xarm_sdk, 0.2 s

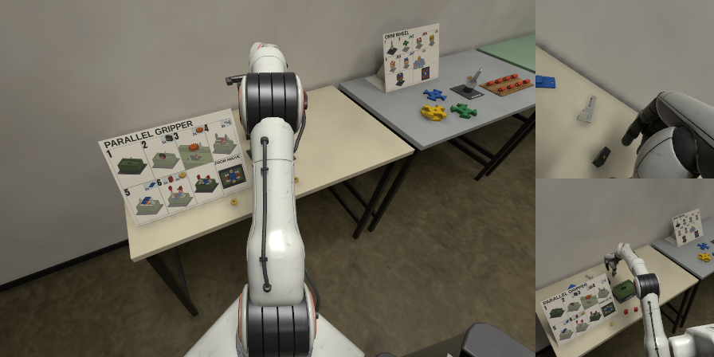R 645 -512 170, -1 1 -100, 89 -45 -1, 34, tips 22 28 177, 21 105 178, 9 62 105, -14 57 94, -30 55 85. Base. Camera -6 96 756, 45 -50 -74, -74 -67 0
arm.set_servo_cartesian([644.6, -512.2, 169.7, -179.2, -0.4, 63.4])
arm.set_gripper_position(211)
arm.move_thumb(21.6, 28.2, 176.6)
arm.move_index(21.4, 105.0, 177.7)
arm.move_middle(8.8, 61.6, 105.4)
arm.move_ring(-14.0, 57.2, 93.7)
arm.move_little(-30.4, 55.5, 84.8)
base.move(0.0, 0.0, 0.0)

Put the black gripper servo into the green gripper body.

arm.set_servo_cartesian([691.5, -517.7, 139.8, -180.5, 0.1, 60.9])
arm.set_gripper_position(212)
arm.move_thumb(21.6, 27.9, 176.6)
arm.move_index(21.3, 105.2, 177.7)
arm.move_middle(8.7, 61.6, 105.9)
arm.move_ring(-14.1, 57.2, 93.8)
arm.move_little(-30.0, 55.8, 84.2)
